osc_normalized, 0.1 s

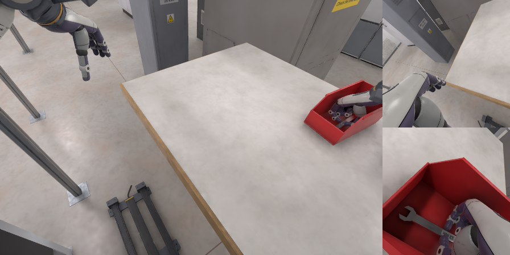R 632 -491 4, -21 -12 -97, 83 50 -24, 4, tips 18 32 108, 19 57 107, 6 45 62, -10 43 56, -22 42 50. L 556 284 245, 0 0 -100, -100 0 0, 96, tips 15 12 123, 21 -106 124, 4 -106 125, -13 -107 122, -28 -104 102. Base. Camera 129 6 487, 68 5 -73, 8 -100 0

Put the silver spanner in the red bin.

[0.000, 0.000, 0.000, 0.000, 0.000, 0.000, 1.00, 0.000, -0.022, 0.014, -0.005, 0.027, 0.019, 0.000, 0.000, 0.000, 0.000, 0.000, 0.000, 0.000, 0.000, 0.000, 0.000, 0.000, 0.000, 0.000, 0.000, 0.000, -1.00, 0.000, 0.000, 0.000, 0.000, 0.000, 0.000, 0.000, 0.000, 0.000, 0.000, 0.000, 0.000, 0.000, 0.000, 0.000, 0.000, 0.000, 0.000]
